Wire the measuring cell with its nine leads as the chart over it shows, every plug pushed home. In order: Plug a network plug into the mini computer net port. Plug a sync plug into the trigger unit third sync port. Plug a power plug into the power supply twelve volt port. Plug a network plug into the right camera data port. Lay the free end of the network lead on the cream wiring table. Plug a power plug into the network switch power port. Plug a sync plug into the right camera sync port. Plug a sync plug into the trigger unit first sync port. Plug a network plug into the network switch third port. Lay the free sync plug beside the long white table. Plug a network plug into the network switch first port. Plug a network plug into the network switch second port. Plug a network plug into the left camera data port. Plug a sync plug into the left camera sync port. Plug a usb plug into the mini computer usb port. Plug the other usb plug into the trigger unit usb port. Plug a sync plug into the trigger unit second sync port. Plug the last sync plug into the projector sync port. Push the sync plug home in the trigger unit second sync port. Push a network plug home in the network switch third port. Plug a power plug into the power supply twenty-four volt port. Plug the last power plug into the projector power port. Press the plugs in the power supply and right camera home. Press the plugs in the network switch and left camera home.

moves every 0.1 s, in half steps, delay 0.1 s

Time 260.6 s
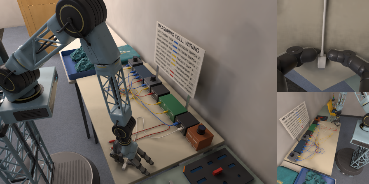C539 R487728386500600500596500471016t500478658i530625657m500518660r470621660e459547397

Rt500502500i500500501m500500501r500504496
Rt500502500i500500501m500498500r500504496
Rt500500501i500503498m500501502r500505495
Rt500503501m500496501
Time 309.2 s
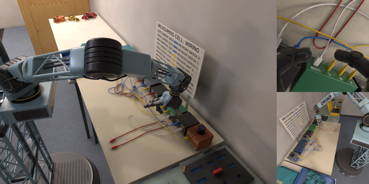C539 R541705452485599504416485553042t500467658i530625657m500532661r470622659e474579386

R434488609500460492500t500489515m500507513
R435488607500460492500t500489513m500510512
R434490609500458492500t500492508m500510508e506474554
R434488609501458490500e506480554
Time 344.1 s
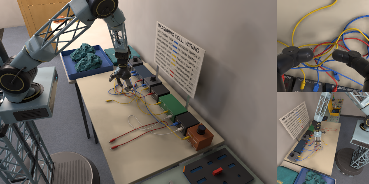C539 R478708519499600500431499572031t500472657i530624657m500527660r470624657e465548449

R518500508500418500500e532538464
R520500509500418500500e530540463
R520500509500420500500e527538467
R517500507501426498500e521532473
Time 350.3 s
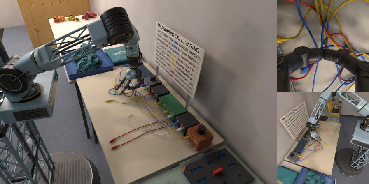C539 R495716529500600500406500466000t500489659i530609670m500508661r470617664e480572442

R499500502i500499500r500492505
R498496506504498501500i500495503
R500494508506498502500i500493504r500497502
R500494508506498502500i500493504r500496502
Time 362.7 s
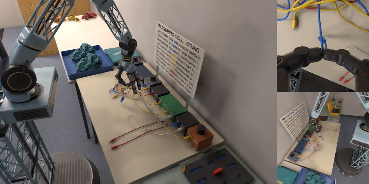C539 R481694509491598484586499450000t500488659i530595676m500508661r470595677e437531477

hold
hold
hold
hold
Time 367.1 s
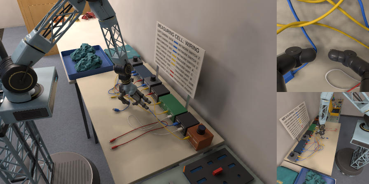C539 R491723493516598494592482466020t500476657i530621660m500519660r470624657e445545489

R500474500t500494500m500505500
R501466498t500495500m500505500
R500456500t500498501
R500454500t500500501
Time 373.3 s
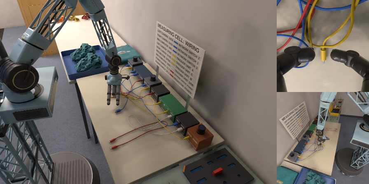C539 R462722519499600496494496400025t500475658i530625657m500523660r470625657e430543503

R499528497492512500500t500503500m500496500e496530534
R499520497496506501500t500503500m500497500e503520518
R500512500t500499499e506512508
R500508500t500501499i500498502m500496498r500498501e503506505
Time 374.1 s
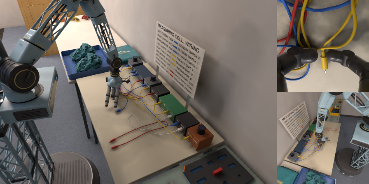C539 R462728519498599490484490402014t500479656i530621660m500516660r470623658e429550511

Rt500503501m500496500
Rt500504502m500496501
hold
Rt500504501m500495500
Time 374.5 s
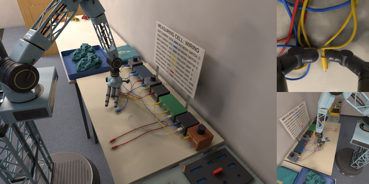C539 R462728519498599490484490402008t500481656i530620661m500513660r470625656e429550511

Rt500504501m500495500
Rm500495500
Rt500504501m500495500
R499500497t500501500m500496498r500499501
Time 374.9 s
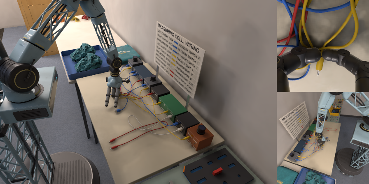C539 R462728519498599490484490402001t500485657i530620661m500509661r470625657e429550511

R499494497t500504498i500501499m500491495r500496503
R499486497t500507496i500497502m500487491r500492507
R499478497i500494505m500486491r500492507
R498472499i500493505r500492506
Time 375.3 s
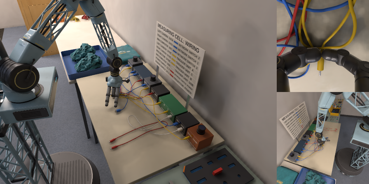C539 R462727519498599490484490402000t500485658i530618663m500508661r470621660e428549510

R500472500t500508496i500496503r500492506
R500480500i500496502r500492506
R500492500i500495503r500492505
hold
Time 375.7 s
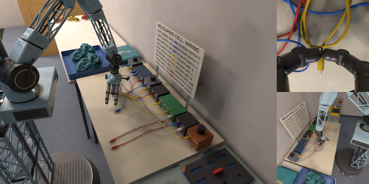C539 R462722519498599490484490402000t500485658i530610669m500508661r470612667e426545508

Ri500494504r500497502
Ri500494503r500495503
R501498498
R501486498500492500500i500498501r500497502
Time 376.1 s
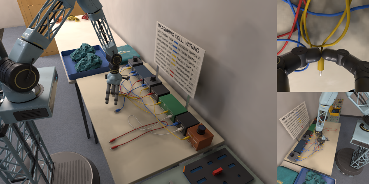C539 R462722519498599490484490402000t500485658i530604673m500508661r470606671e426545509

R499472496500484500500i500496502r500498501
R494454479500470500500
R487444460503462499500
R483446440503456499500
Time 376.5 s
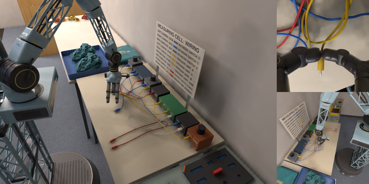C539 R461717517499599490495490401000t500485658i530599675m500508661r470602674e423540506

R482456425502454501500i500498500r500499500
R488466417499454502500
R499472411499454502500i500498501r500498501
R511478411501454503500i500498501r500497501e528470419
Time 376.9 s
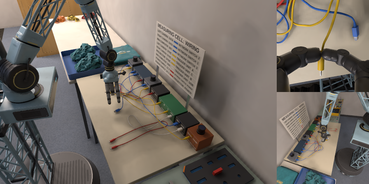C539 R458707503502600491527491404000t500485658i530596676m500508661r470600674e422529492

R523484413501454503500e535476415
R531488413501456503500e537482417
R533490416500456500500r500497501e533486420
R537490417500454500500e530488424
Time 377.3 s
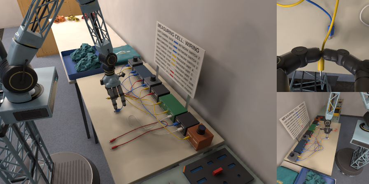C539 R462703485504600493557493418000t500485658i530594676m500508661r470597675e428524476

R541490416502454501500e527492427
R545494418501454503500e529496427
R548498421499456502500e531502428
R557502426499454502500e534508431
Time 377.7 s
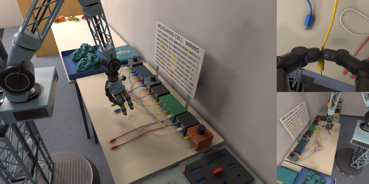C539 R470702469505600496580494441000t500485658i530594676m500508661r470595676e434522460

R563502432501454503500e534510433
R566504437502454501500e536514432
R567508439500454500500e537518428
R567508441500454500500e537522422
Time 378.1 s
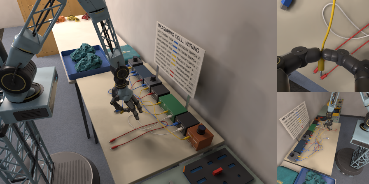C539 R483702455505600498595495470000t500485658i530594676m500508661r470595676e441524445

R564508445499456502500e532524420
R555504450499458502500e525520428
R546504460500462500500e519518441
R534502473503472499500e511512457
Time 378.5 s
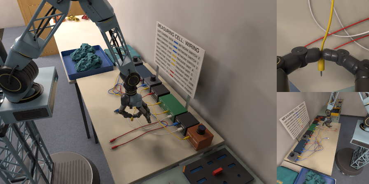C539 R496704443504600499600496502000t500485658i530594676m500508661r470595676e448529430

R520502483500482500500e508510473
R509500492500492500500e504504487
Re501502496
hold
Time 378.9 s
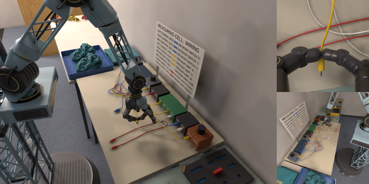C539 R501704439503600500599497517000t500485658i530594676m500508661r470595676e450531423

R500500500500500500500
R502500501500498500500
R504500508500496500500
R509500518500490500500
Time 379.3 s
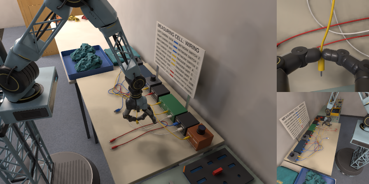C539 R501704439504600500598496517000t500485658i530594676m500508661r470595676e450531423

R519504531502472501500
R527506542501452503500
R531508548501436503500
R533508554503426503500
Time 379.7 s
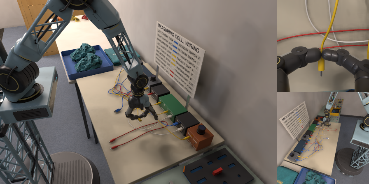C539 R504705445503600501594497535000t500485658i530594676m500508661r470595676e453533422

R534508557503422503500
R538508554503420505500
R537508556501420504500
R536510558501420504500
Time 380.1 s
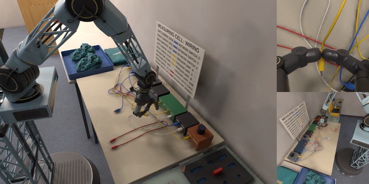C539 R511706456498600503562499579000t500485658i530594676m500508661r470595676e460541417

R536514558501422503500
R538518554501422503500
R539524550499422502500
R540528546499426504500
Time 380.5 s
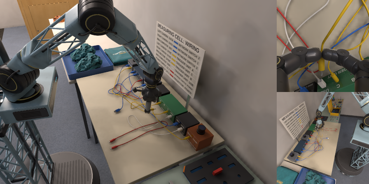C539 R519709467494600501510499599000t500485658i530594676m500508661r470595676e468552415

R538534539499438502500e541568509
R537538530499452502500e537562510
R529536522500470500500e527550513
R525530514499486497500e520536515
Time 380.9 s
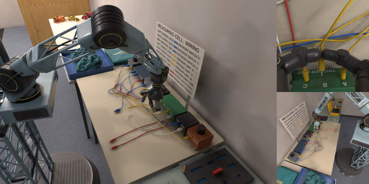C539 R527716475492600497465500594000t500485658i530594676m500508661r470595676e476566416

R517522507499496497500e512524510
R509514505e508514507
Re503506503
R502502501
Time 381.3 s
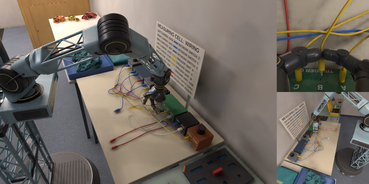C539 R530721478492600496459500591000t500485658i530594676m500508661r470595676e480572418

hold
hold
R510496501
R518494502502500501500
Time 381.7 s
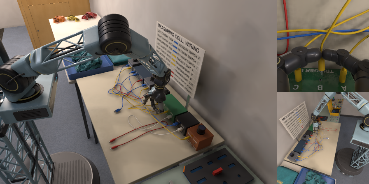C539 R531721478492600496459500591000t500485658i530594676m500508661r470595676e480572419

R516496501
R508502500
R505502504
R505504506
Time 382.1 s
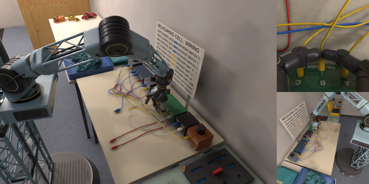C539 R534721478492600497459499591000t500485658i530594676m500508661r470595676e480574418

R505502504500498500500
R505498504500494500500
R505492506500492500500
R506490506501490498500
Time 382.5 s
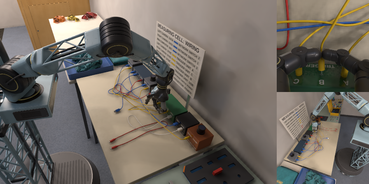C539 R534721479492600497457500590000t500485658i530594676m500508661r470595676e481575419

R506490506
hold
hold
hold
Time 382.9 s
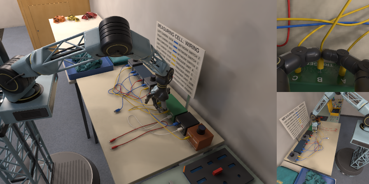C539 R534720479492600496454500589000t500484659i530594676m500507661r470595676e481574419

hold
R508496507500496500500
R513494511500492500500
R517494512501490498500
R521494513501490498500
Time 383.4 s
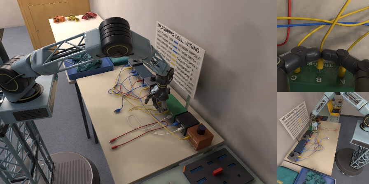C539 R534720479492600496451500587000t500484660i530594676m500506661r470595676e481575419

R519494512501492498500t500509494m500491494
R509502505500496500500m500492495
hold
R504500501
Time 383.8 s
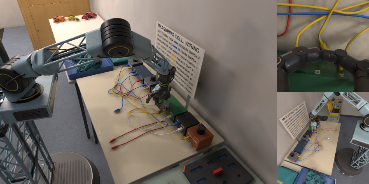C539 R538719481493600496447500585000t500486658i530594676m500504658r470595676e482576420

R504500501
Rt500508496
hold
R506500502
R508500502
hold
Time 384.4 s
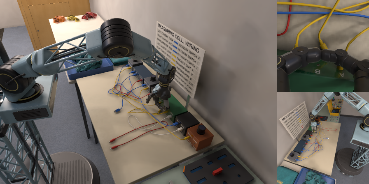C539 R538719481493600496446500584000t500487658i530594676m500504658r470595676e482576420

hold
hold
R508500502
R510500503
hold
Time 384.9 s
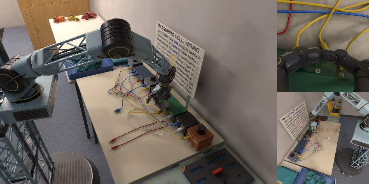C539 R538720481494600496445500584000t500487658i530594676m500504658r470595676e482576420

R509500505
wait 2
R511500506
R513500506
hold
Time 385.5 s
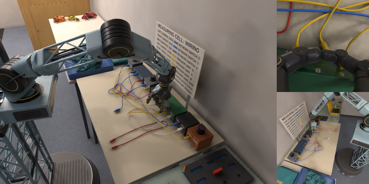C539 R539720481494600496444499583000t500487658i530594676m500504658r470596676e482577420

hold
hold
R505498504
R499498502i500501500
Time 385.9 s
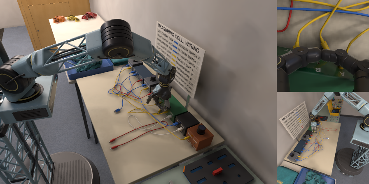C539 R539720482494600497443499582000t500487658i530594676m500504658r470596676e482577420

R494494498t500505497i500508496m500496497r500506497
R492490498t500503499i500517491m500501500r500519490
R492484498t500498499i500522486m500508501r500520488
R492476498t500494500i500516490m500512502r500515491
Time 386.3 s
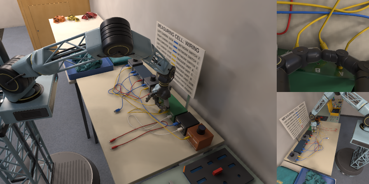C539 R538718481494600496446500584000t500487658i530605671m500506659r470606671e481575420

R489460494t500491500i500515488m500513501r500514489
R480446491t500488500i500510492m500513501r500512491
R462448488500504500500t500488500m500512500
R447458483501508498500t500487500m500512500e465442477
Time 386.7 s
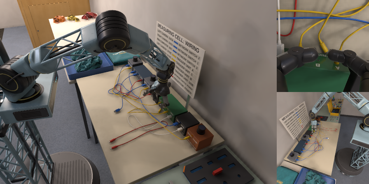C539 R535710480493600496447500585019t500478658i530622659m500520660r470623658e478569418

R437470480501512496500t500487501m500512500
R436474478502516494500m500509500
R445480481502516494500
R455484484503514497500
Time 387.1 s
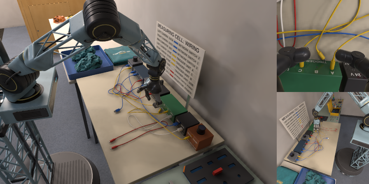C539 R522704476497600497455501590045t500465658i530624657m500533660r470623658e470556415

R470490488503512499500t500499500
R479494493501508498500t500500499
hold
R496500501
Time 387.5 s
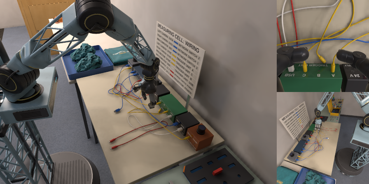C539 R517702474499600499462501592048t500463658i530624657m500535660r470623658e465549414

hold
hold
R500506500501506503500t500501500m500498500
R499514497505514506500t500504500m500495500
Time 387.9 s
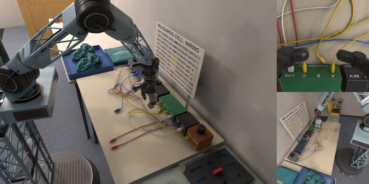C539 R516702474499600499462501593048t500464658i530624657m500535660r470623658e465549415

R499530497508526509500t500508500m500491500
R499540497509534511500t500510500m500489500
R498548499510534509500t500511500m500488500
R498550499510530507500t500511500m500495500
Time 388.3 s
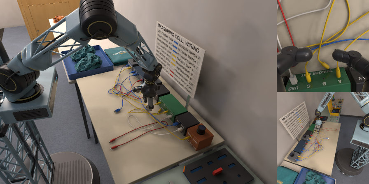C539 R516708474493600504481494598031t500471658i530624657m500525660r470623658e468554412

R496550499507520504500m500495500e522540482
R496546499503510503500t500496500m500498499r500501499e520536490
R496540499t500498498i500497503m500493497r500499501e517528499
R498532499t500499500i500501500m500498500r500501498e511520504
